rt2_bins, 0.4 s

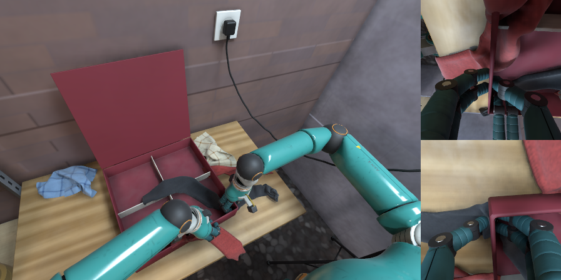R 436 33 764, 0 6 -100, -8 100 6, 7, tips 0 -12 144, 12 13 146, -12 12 146. L 398 133 789, 4 -46 -88, 100 8 0, 0, tips 0 7 144, 12 -8 146, -12 -8 147. Base. Camera 224 278 1447, 56 -34 -75, -43 -90 8

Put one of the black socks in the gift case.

0 128 128 130 128 128 128 252 128 128 128 128 128 128 128 128 128 128 128 128 128 128 128 255 128 128 128 128 128 128 128 128 128 128 128 128
